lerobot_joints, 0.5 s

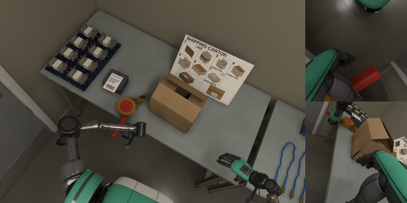R joints 9 112 -7 108 -24 55 107, 436 -306 1022, 6 16 -98, 37 91 18, 96, tips 15 -12 123, 21 105 125, 4 106 125, -13 106 122, -28 105 102. L joints 85 50 -94 114 65 -103 -30, 412 270 856, 6 88 -47, 3 47 88, 96, tips 15 12 123, 21 -106 124, 4 -106 125, -13 -107 121, -28 -101 104. Torso joints 229. Base. Camera 96 20 2122, 41 12 -91, 44 -90 8
{"right_j1.pos": 8.9, "right_j2.pos": 112.4, "right_j3.pos": -6.9, "right_j4.pos": 108.1, "right_j5.pos": -24.3, "right_j6.pos": 55.3, "right_j7.pos": 107.1, "right_grip.pos": 100, "right_thumb_x.pos": 15.0, "right_thumb_y.pos": -12.1, "right_thumb_z.pos": 122.7, "right_index_x.pos": 20.6, "right_index_y.pos": 104.6, "right_index_z.pos": 124.6, "right_middle_x.pos": 3.7, "right_middle_y.pos": 106.5, "right_middle_z.pos": 125.0, "right_ring_x.pos": -12.8, "right_ring_y.pos": 106.4, "right_ring_z.pos": 121.5, "right_little_x.pos": -28.0, "right_little_y.pos": 104.6, "right_little_z.pos": 102.1, "left_j1.pos": 85.4, "left_j2.pos": 50.2, "left_j3.pos": -93.7, "left_j4.pos": 113.7, "left_j5.pos": 64.8, "left_j6.pos": -102.8, "left_j7.pos": -29.6, "left_grip.pos": 100, "left_thumb_x.pos": 15.0, "left_thumb_y.pos": 12.4, "left_thumb_z.pos": 122.9, "left_index_x.pos": 21.2, "left_index_y.pos": -105.8, "left_index_z.pos": 124.2, "left_middle_x.pos": 3.7, "left_middle_y.pos": -105.8, "left_middle_z.pos": 125.1, "left_ring_x.pos": -12.8, "left_ring_y.pos": -106.7, "left_ring_z.pos": 121.2, "left_little_x.pos": -27.6, "left_little_y.pos": -101.4, "left_little_z.pos": 103.8, "t1.pos": 229.2, "forward.pos": 0.0, "left.pos": 0.0, "turn_left.pos": 0.0}

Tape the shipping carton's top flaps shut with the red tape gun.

{"right_j1.pos": 8.9, "right_j2.pos": 112.4, "right_j3.pos": -6.9, "right_j4.pos": 108.1, "right_j5.pos": -24.3, "right_j6.pos": 55.3, "right_j7.pos": 107.1, "right_grip.pos": 100, "right_thumb_x.pos": 15.1, "right_thumb_y.pos": -11.8, "right_thumb_z.pos": 123.4, "right_index_x.pos": 20.6, "right_index_y.pos": 106.4, "right_index_z.pos": 124.5, "right_middle_x.pos": 3.8, "right_middle_y.pos": 105.7, "right_middle_z.pos": 125.8, "right_ring_x.pos": -12.6, "right_ring_y.pos": 107.2, "right_ring_z.pos": 121.7, "right_little_x.pos": -28.2, "right_little_y.pos": 104.3, "right_little_z.pos": 102.1, "left_j1.pos": 84.6, "left_j2.pos": 52.5, "left_j3.pos": -94.3, "left_j4.pos": 113.0, "left_j5.pos": 63.2, "left_j6.pos": -100.7, "left_j7.pos": -31.9, "left_grip.pos": 100, "left_thumb_x.pos": 15.0, "left_thumb_y.pos": 12.5, "left_thumb_z.pos": 123.2, "left_index_x.pos": 21.1, "left_index_y.pos": -105.8, "left_index_z.pos": 124.3, "left_middle_x.pos": 3.7, "left_middle_y.pos": -106.0, "left_middle_z.pos": 125.1, "left_ring_x.pos": -12.8, "left_ring_y.pos": -106.7, "left_ring_z.pos": 121.1, "left_little_x.pos": -27.6, "left_little_y.pos": -104.6, "left_little_z.pos": 102.2, "t1.pos": 229.2, "forward.pos": -0.1, "left.pos": 0.0, "turn_left.pos": 0.0}
